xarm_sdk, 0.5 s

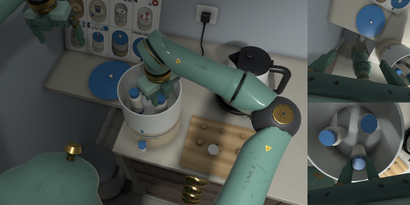R 461 -105 241, -1 0 -100, 72 -69 -1, 29. L 560 189 352, 0 0 -100, 0 -100 0, 110. Camera 60 -184 919, 49 12 -86, 14 -99 -6
right.set_servo_cartesian([461.0, -104.9, 240.9, -179.7, 0.2, 46.1])
right.set_gripper_position(225)
left.set_servo_cartesian([560.3, 189.4, 352.5, -180.0, 0.1, 0.0])
left.set_gripper_position(850)

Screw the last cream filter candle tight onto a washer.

right.set_servo_cartesian([460.7, -104.6, 240.3, -179.7, 0.2, 44.9])
right.set_gripper_position(341)
left.set_servo_cartesian([560.1, 189.3, 352.6, -180.0, 0.0, 0.0])
